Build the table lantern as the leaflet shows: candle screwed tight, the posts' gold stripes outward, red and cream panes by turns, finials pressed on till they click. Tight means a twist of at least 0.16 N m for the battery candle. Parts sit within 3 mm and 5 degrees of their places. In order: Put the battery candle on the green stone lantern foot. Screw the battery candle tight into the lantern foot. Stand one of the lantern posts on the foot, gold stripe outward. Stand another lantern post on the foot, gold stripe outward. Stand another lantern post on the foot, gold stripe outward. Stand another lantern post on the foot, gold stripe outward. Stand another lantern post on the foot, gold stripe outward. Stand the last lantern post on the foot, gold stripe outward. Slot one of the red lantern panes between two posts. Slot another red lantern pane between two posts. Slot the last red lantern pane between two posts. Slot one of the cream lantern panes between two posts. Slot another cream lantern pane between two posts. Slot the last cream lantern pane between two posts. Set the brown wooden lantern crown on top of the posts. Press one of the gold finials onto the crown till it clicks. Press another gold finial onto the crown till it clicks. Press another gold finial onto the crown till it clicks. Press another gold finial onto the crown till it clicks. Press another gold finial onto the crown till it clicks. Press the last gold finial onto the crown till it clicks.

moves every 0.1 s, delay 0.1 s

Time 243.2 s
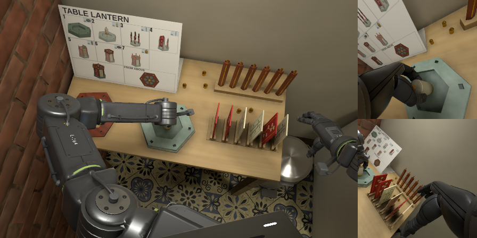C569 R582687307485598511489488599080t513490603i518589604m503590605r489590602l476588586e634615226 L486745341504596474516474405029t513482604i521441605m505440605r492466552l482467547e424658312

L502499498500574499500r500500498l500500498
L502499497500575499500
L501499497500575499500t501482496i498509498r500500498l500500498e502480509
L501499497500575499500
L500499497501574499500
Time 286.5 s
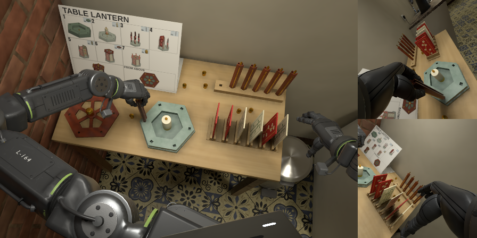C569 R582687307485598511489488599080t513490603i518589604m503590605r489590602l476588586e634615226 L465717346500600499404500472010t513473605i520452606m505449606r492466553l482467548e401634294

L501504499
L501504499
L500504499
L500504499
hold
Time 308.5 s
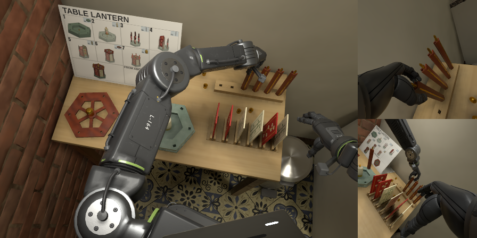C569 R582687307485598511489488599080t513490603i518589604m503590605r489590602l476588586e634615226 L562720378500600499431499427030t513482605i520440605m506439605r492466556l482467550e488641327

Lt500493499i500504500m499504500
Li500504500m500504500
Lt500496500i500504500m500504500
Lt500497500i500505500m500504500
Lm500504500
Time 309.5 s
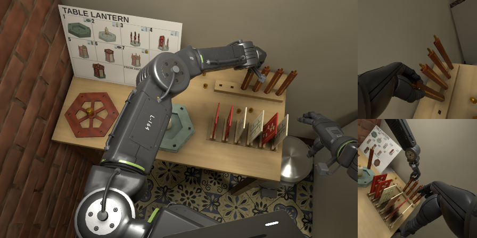C569 R582687307485598511489488599080t513490603i518589604m503590605r489590602l476588586e634615226 L562720378500600499431500427011t513474605i520450606m505450605r492466556l482467550e488641327

L498497499m500505500
L498494499m500505500
L498490498t500495499m500500499
L499487498i500501500m500499499r500500498l500500499
L499485498m500500499l500500498
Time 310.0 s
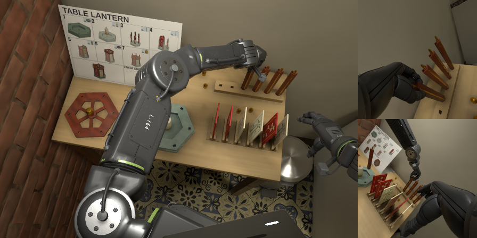C569 R582687307485598511489488599080t513490603i518589604m503590605r489590602l476588586e634615226 L562718378500600500431500427010t513474604i520448605m505452605r492466555l482467550e487640327

L499484498m500502499e499489501
L499486498t500498500r500499498
L498489498500501500500
L498493498
hold
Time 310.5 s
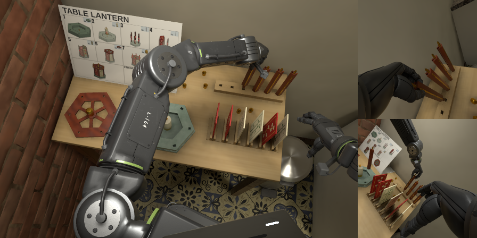C569 R582687307485598511489488599080t513490603i518589604m503590605r489590602l476588586e634615226 L562713378500600500431500428010t513474605i520449605m506452605r492466553l482467548e486636328

hold
hold
hold
L499499499
L498499498
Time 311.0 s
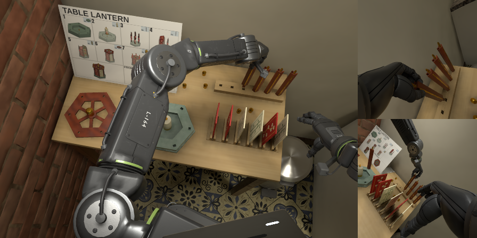C569 R582687307485598511489488599080t513490603i518589604m503590605r489590602l476588586e634615226 L562713378500600499431500428010t513474605i520449605m506452605r492466553l482467548e486636328

L491498493
L482497486
L467495475500502500500e458489508
L455494466500503500500e444488508
L444492458500504500500e431487505
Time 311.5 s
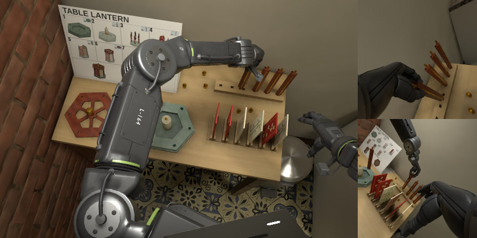C569 R582687307485598511489488599080t513490603i518589604m503590605r489590602l476588586e634615226 L554712373500600500430500429010t513474605i520449605m506452605r492466553l482467548e476632330

L437492452500504500500e426488500
L433491449499506500500e423489493
L432492448499508500500e423490487
L432492448499510500500e424494481
L432493448499512500500e422500473
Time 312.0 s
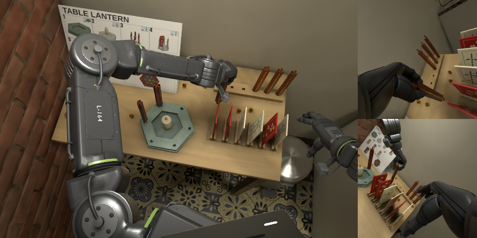C569 R582687307485598511489488599080t513490603i518589604m503590605r489590602l476588586e634615226 L529709355500600501424501435010t513474605i520449605m506452605r492466553l482467548e446629328

L432492448499513500500e422503465
L431493449499514500500e422507456
L431493449499515500500e424510447
L431494451499515501500e427510439
L430496455499515501500e432510430
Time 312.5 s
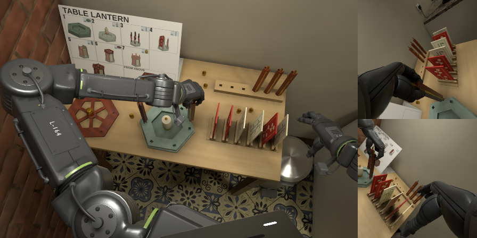C569 R582687307485598511489488599080t513490603i518589604m503590605r489590602l476588586e634615226 L503706337501600501414501449010t513474605i520449605m506452605r492466553l482467548e415631311

L429498460499515501500
L431502468499515500500
L437506475499514500500
L450511483499511500500
L464514489500508500500
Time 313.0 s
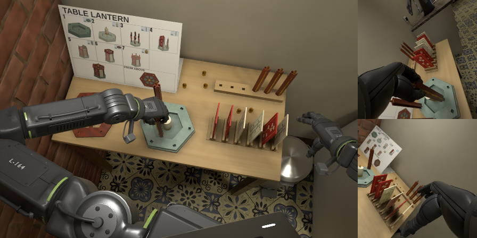C569 R582687307485598511489488599080t513490603i518589604m503590605r489590602l476588586e634615226 L478708325500600500406500466010t513474605i520449605m506452605r492466553l482467548e396634285

L478514494
L489512496
L495508498
hold
hold
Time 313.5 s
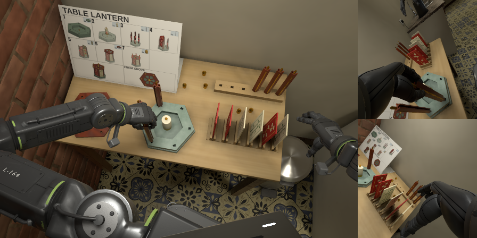C569 R582687307485598510489488599080t513490603i518589604m503590605r489590602l476588586e634615227 L472712324500600500405500469010t513474605i520449605m506452605r492466553l482467548e395634282

L500500498
hold
hold
L501499498500501500500
L502500498500502500500
L503500498
